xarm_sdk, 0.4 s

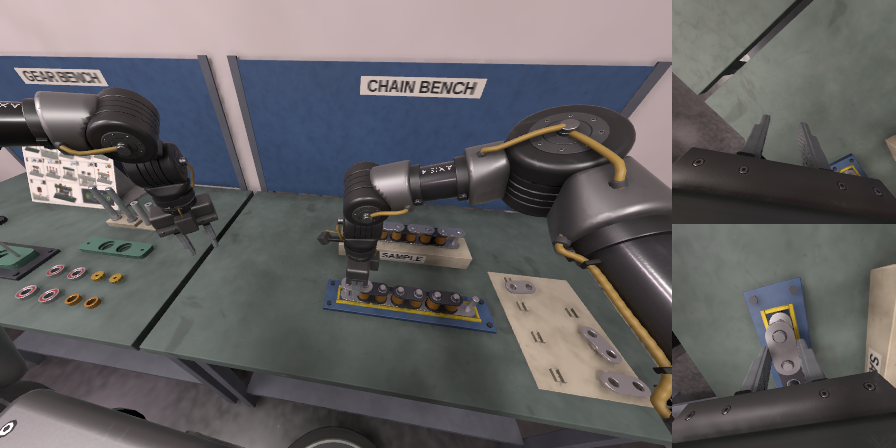R 469 33 73, 0 -1 -100, 100 5 0, 36. L 431 404 171, 0 0 -100, 68 -73 0, 39. Base. Camera 134 17 563, 74 15 -66, 20 -98 0
right.set_servo_cartesian([469.0, 32.8, 73.4, 179.9, 0.7, 93.1])
right.set_gripper_position(275)
left.set_servo_cartesian([431.0, 404.5, 171.3, 180.0, -0.1, 42.8])
left.set_gripper_position(302)
base.move(0.0, 0.0, 0.0)

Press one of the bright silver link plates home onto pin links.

right.set_servo_cartesian([468.1, 33.0, 70.8, 179.9, 0.8, 93.1])
right.set_gripper_position(1)
left.set_servo_cartesian([430.5, 404.4, 171.3, 179.9, -0.1, 42.8])
